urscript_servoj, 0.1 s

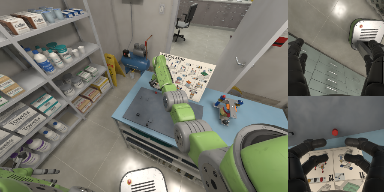R joints 2 47 23 29 138 117 92, 698 -230 65, 6 -6 -100, 69 72 0, 32, tips 18 -24 131, 18 24 131, -18 24 130, -18 -24 131. L joints 66 -50 88 80 105 164 130, 202 462 86, 0 0 -100, 0 -100 0, 126, tips 18 74 147, 18 -74 147, -18 -74 147, -18 74 147. Torso joints 757. Base. Head -10 50. Camera 109 -13 699, 63 -11 -77, -17 -98 0
servoj([0.0293, 0.8253, 0.3974, 0.5011, 2.4006, 2.0401, 1.6139]) # right
rq_move(190) # right
set_thumb([0.018, -0.024, 0.131]) # right
set_index([0.018, 0.024, 0.131]) # right
set_middle([-0.018, 0.024, 0.130]) # right
set_ring([-0.018, -0.024, 0.131]) # right
servoj([1.1456, -0.8708, 1.5445, 1.3883, 1.8383, 2.8701, 2.2631]) # left
rq_move(0) # left
set_thumb([0.018, 0.074, 0.147]) # left
set_index([0.018, -0.074, 0.147]) # left
set_middle([-0.018, -0.074, 0.147]) # left
set_ring([-0.018, 0.074, 0.147]) # left
set_torso([0.757])
set_base([0.000, 0.000, 0.0000])
set_head([-0.1738, 0.8774])

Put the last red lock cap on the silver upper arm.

servoj([0.0315, 0.8318, 0.3765, 0.5016, 2.4131, 2.0180, 1.6241]) # right
set_thumb([0.018, -0.025, 0.131]) # right
set_index([0.018, 0.023, 0.131]) # right
set_middle([-0.018, 0.023, 0.130]) # right
servoj([1.1443, -0.8702, 1.5445, 1.3877, 1.8377, 2.8703, 2.2640]) # left
set_base([0.000, 0.000, -0.0001])
